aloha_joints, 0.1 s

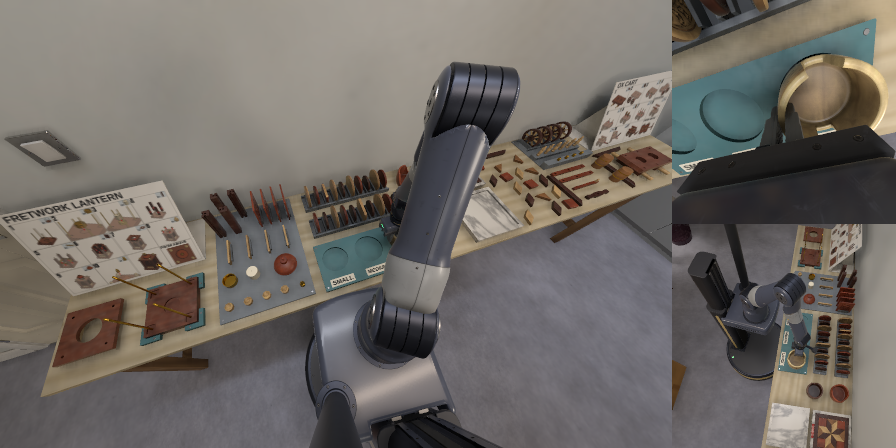R joints 25 44 113 0 23 -32, 361 -143 845, -1 0 -100, 12 -99 0, 7. Torso joints 552. Base. Head -12 57. Camera 9 139 1564, 53 -11 -84, -20 -98 0
[0.441, 0.768, 1.976, -0.007, 0.402, -0.554, 0.06, 0.552, 0.000, 0.000, 0.000, -0.202, 1.001]

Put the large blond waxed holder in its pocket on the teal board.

[0.444, 0.770, 1.973, -0.012, 0.401, -0.553, 0.00, 0.552, 0.000, 0.000, 0.000, -0.203, 1.001]
